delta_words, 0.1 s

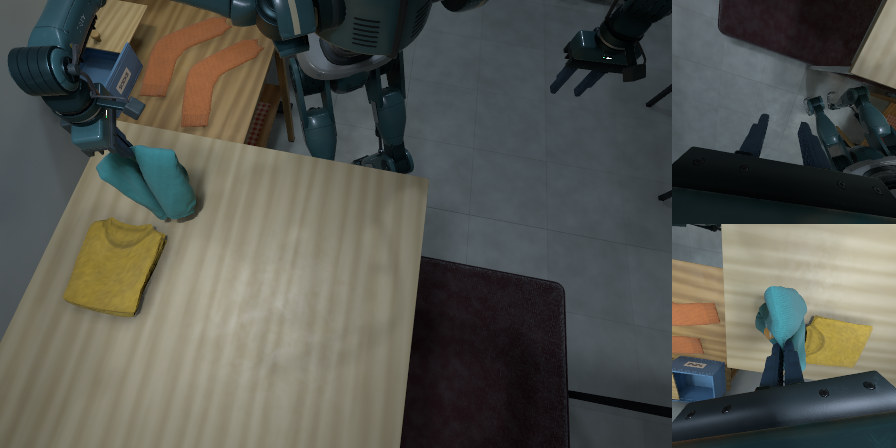R -386 612 365, 0 100 2, 20 2 -98, 4. L 522 597 528, 0 100 0, -99 0 12, 42. Base. Camera 884, 4 94 33, 100 -4 0

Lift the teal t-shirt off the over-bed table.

R left 27 down 1 near 2 tipaway 1 cw 7 close 4 L right 0 B500500500
